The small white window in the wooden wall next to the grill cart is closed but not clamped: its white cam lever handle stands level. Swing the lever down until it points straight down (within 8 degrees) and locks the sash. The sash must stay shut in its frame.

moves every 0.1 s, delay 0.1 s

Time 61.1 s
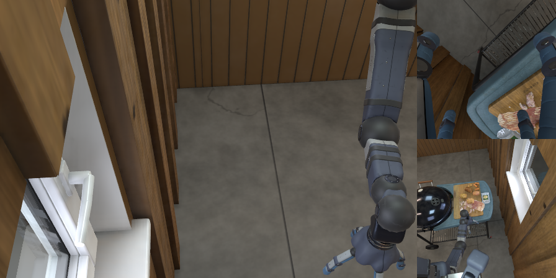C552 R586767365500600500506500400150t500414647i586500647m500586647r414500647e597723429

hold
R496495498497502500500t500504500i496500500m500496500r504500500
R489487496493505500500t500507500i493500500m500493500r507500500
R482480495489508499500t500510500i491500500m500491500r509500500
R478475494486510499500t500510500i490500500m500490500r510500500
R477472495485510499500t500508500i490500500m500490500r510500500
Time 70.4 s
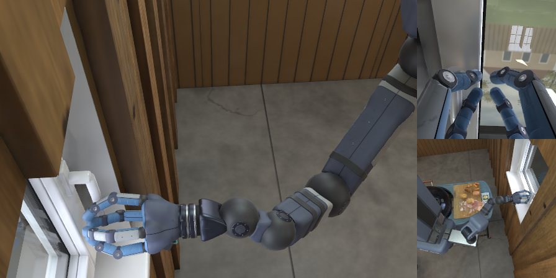C552 R448685349400500494504435424021t500480648i518500646m500518646r481500647e558714382

Rt500494501
hold
R497501507500500500500t500492502i503500501m500503501r494495501
R503501500499498500500t500491502
R511500492498496500500t500491502r493495501
R523500489497493499500t500490501i505500500m500505500r490496501
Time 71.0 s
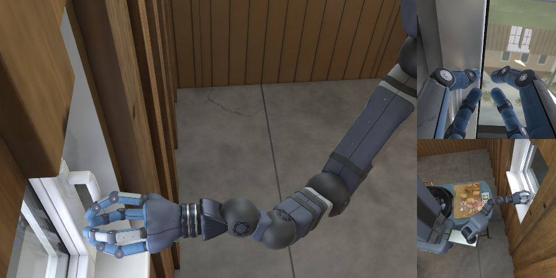C552 R449686349400500493506436423028t500475648i520500647m500520647r479498647e558714383

R535499489496491499500t500496499i508500500m500508500r492501500
R544499495496491500500t500497499i510500500m500510500r493504500
R548499501496492500500t500497499i510500500m500510500r494504500
R544499503496493499500r496502500
R535499502497494499500
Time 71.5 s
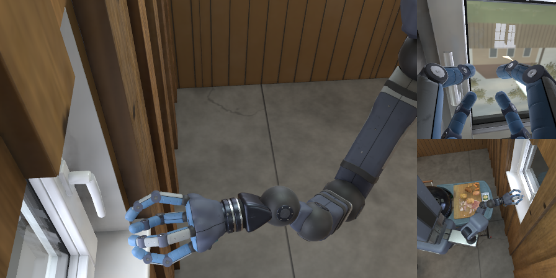C552 R470685346402500478516431429047t500468647i531500647m500531647r468499647e568725385

R519499501i501500500m500501500
R507500501
hold
R500500500
hold
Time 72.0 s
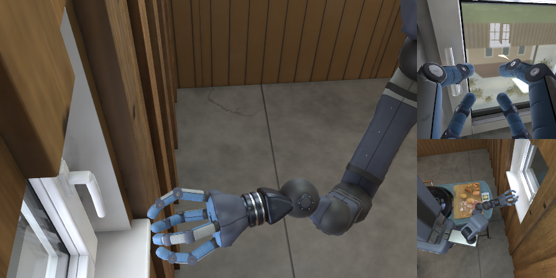C552 R477685346403500474518429431050t500467647i533500647m500533647r467500647e573728386

hold
hold
hold
hold
hold
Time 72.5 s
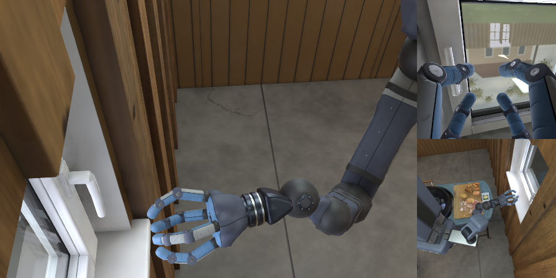C552 R477685346403500474518429431050t500467647i533500647m500533647r467500647e573728386

done
